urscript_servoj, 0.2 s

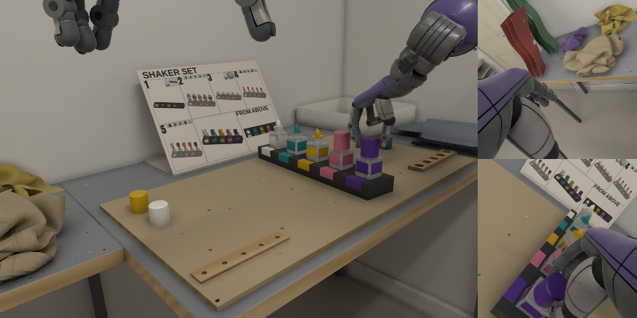R joints 124 66 -117 140 -139 82 -77, 414 -226 114, -1 0 -100, 94 -35 -1, 26, tips 7 26 123, 25 67 125, 6 66 125, -10 41 57. L joints 104 77 -45 127 73 -103 60, 431 329 331, 0 1 -100, -94 -34 0, 96, tips 15 12 123, 21 -106 124, 4 -106 125, -13 -107 122. Torso joints 436. Base. Camera 260 528 318, 51 -81 -30, -85 -52 -5
servoj([2.1604, 1.1442, -2.0351, 2.4480, -2.4280, 1.4244, -1.3360]) # right
rq_move(187) # right
set_thumb([0.007, 0.026, 0.123]) # right
set_index([0.025, 0.067, 0.125]) # right
set_middle([0.006, 0.066, 0.125]) # right
set_ring([-0.010, 0.041, 0.057]) # right
servoj([1.8066, 1.3403, -0.7827, 2.2096, 1.2703, -1.7986, 1.0431]) # left
rq_move(0) # left
set_thumb([0.015, 0.012, 0.123]) # left
set_index([0.021, -0.106, 0.124]) # left
set_middle([0.004, -0.106, 0.125]) # left
set_ring([-0.013, -0.107, 0.122]) # left
set_torso([0.436])
set_base([0.000, 0.000, 0.0000])

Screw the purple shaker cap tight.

servoj([2.1246, 1.0280, -1.9928, 2.4177, -2.3465, 1.6221, -1.0632]) # right
rq_move(237) # right
set_thumb([0.021, 0.044, 0.119]) # right
set_index([0.023, 0.058, 0.123]) # right
set_middle([0.006, 0.057, 0.122]) # right
set_ring([-0.010, 0.042, 0.056]) # right
servoj([1.8046, 1.3419, -0.7833, 2.2099, 1.2706, -1.7958, 1.0434]) # left
set_base([0.000, 0.000, 0.0001])
